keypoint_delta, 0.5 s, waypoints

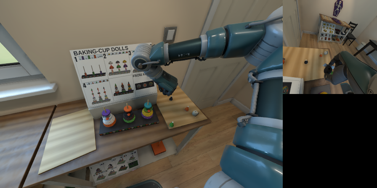R 123 315 359, 7 96 26, 96 0 -26, 13, tips 15 27 125, 15 68 126, 7 44 67, -10 42 59, -22 41 54. Base. Head -14 43. Camera 1280, 0 68 73, 100 0 0

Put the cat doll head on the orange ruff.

R410494486550500488512500475t500506499i501494499m500500501r500499501l500500500 B500500500
